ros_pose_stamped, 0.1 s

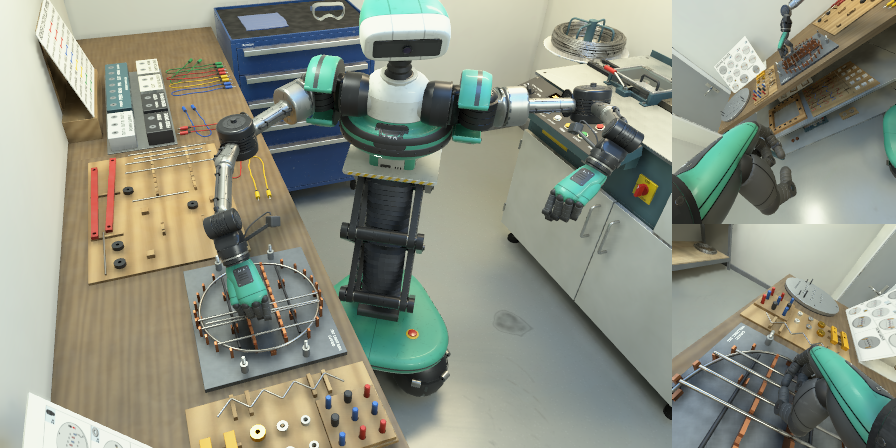R 674 -184 52, -11 18 -98, 85 52 1, 0, tips 18 38 106, 19 53 108, 6 45 64, -10 42 56, -22 42 51. L 371 420 195, 1 0 -100, -68 73 -1, 5, tips 18 -32 106, 18 -61 108, 6 -44 74, -10 -41 66, -22 -39 59. Base. Camera 1446 130 965, -76 -16 -63, -22 98 1
right_pose: {position: {x: 0.6745, y: -0.1839, z: 0.0522}, orientation: {x: -0.486, y: -0.867, z: -0.055, w: 0.092}}
right_gripper: {position: 0.0000}
right_thumb: {thumb_x: 0.0178, thumb_y: 0.0383, thumb_z: 0.1058}
right_index: {index_x: 0.0189, index_y: 0.0531, index_z: 0.1078}
right_middle: {middle_x: 0.0065, middle_y: 0.0449, middle_z: 0.0636}
right_ring: {ring_x: -0.0105, ring_y: 0.0421, ring_z: 0.0564}
right_little: {little_x: -0.0217, little_y: 0.0420, little_z: 0.0513}
left_pose: {position: {x: 0.3706, y: 0.4204, z: 0.1948}, orientation: {x: -0.365, y: 0.931, z: -0.003, w: 0.003}}
left_gripper: {position: 0.0051}
left_thumb: {thumb_x: 0.0178, thumb_y: -0.0324, thumb_z: 0.1060}
left_index: {index_x: 0.0182, index_y: -0.0614, index_z: 0.1083}
left_middle: {middle_x: 0.0064, middle_y: -0.0436, middle_z: 0.0740}
left_ring: {ring_x: -0.0095, ring_y: -0.0405, ring_z: 0.0656}
left_little: {little_x: -0.0215, little_y: -0.0394, little_z: 0.0592}
base: {forward: 0.0000, left: 0.0000, turn_left: 0.000}

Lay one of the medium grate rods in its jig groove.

right_pose: {position: {x: 0.6792, y: -0.1806, z: 0.0463}, orientation: {x: -0.482, y: -0.870, z: -0.054, w: 0.092}}
right_thumb: {thumb_x: 0.0176, thumb_y: 0.0414, thumb_z: 0.1043}
right_index: {index_x: 0.0192, index_y: 0.0493, index_z: 0.1055}
right_middle: {middle_x: 0.0065, middle_y: 0.0443, middle_z: 0.0635}
right_ring: {ring_x: -0.0107, ring_y: 0.0424, ring_z: 0.0561}
right_little: {little_x: -0.0213, little_y: 0.0420, little_z: 0.0512}
left_pose: {position: {x: 0.3707, y: 0.4204, z: 0.1948}, orientation: {x: -0.365, y: 0.931, z: -0.003, w: 0.003}}
left_gripper: {position: 0.0055}
left_thumb: {thumb_x: 0.0179, thumb_y: -0.0317, thumb_z: 0.1065}
left_index: {index_x: 0.0182, index_y: -0.0606, index_z: 0.1083}
left_middle: {middle_x: 0.0064, middle_y: -0.0435, middle_z: 0.0741}
left_ring: {ring_x: -0.0096, ring_y: -0.0402, ring_z: 0.0653}
left_little: {little_x: -0.0211, little_y: -0.0397, little_z: 0.0584}
